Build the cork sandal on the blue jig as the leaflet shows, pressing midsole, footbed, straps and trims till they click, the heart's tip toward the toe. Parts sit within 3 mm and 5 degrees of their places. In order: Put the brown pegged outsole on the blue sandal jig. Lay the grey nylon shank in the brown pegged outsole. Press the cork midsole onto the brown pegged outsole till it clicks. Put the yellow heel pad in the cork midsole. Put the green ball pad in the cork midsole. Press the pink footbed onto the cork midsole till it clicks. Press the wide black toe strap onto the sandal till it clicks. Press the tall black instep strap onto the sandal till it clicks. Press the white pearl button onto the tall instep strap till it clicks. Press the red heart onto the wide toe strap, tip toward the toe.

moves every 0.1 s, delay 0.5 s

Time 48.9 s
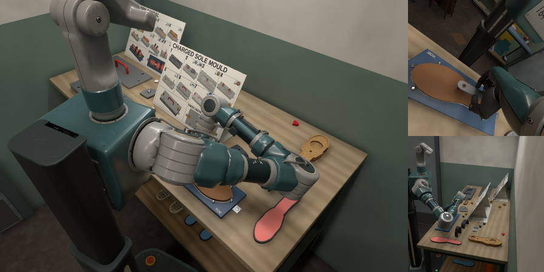C543 R491681406500600502429501430009t517530607i518562609m506545563r490543556l478542551e560647368

hold
hold
R499500500
R498500500
hold
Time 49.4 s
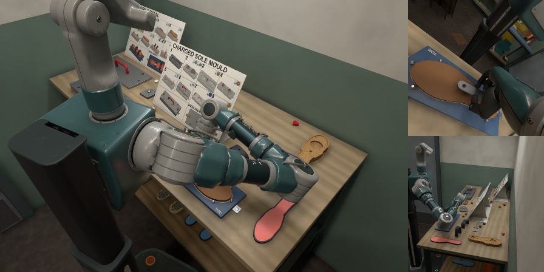C543 R491684406500600502429501430009t517530607i518562609m506545563r490543556l478542551e559648367

R498500500
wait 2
R499500500498500498500
R498500500492501494500
R498501500491501493500
R498504500
R499505499
R499506498499500500500
R499506499
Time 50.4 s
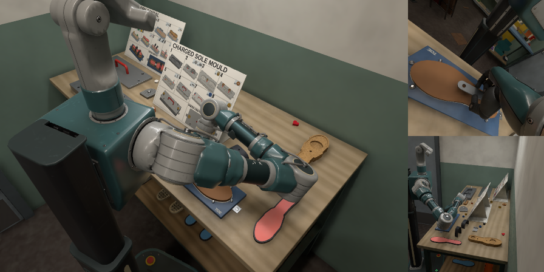C543 R491684406501600501429501430009t517530607i518562609m506545563r490543556l478542551e559648367

R499506500500500500500
R499506500
R499506500
R498506499
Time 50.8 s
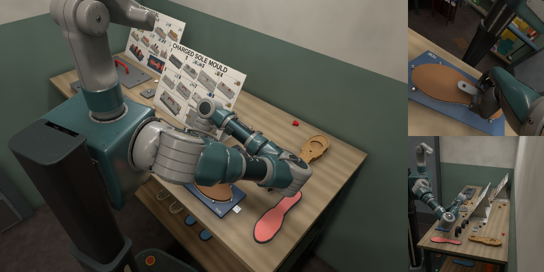C543 R491685406507599493428500430009t517530607i518562609m506545563r490543556l478542551e557650372

R498505499
R499505500
R499500500
Rt501505498
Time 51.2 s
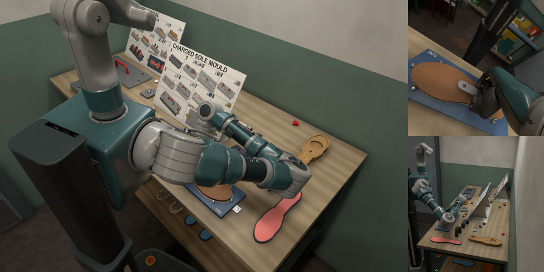C543 R491688405507599492428500430009t517530607i518562609m506545563r490543556l478542551e557650371

hold
hold
hold
hold
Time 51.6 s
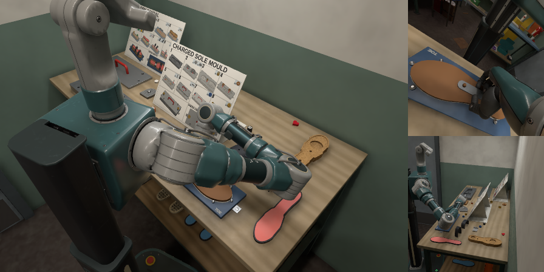C543 R491689405507599493428500430009t517530606i518563608m506545563r490543556l478542551e557651370

R498499500t500503499i501495498
R498498500t500501500i500499500
Rt500499500i500501500
R499497500
R499493499
R499489499t500498500i500503500m500499505r500498503l500499503
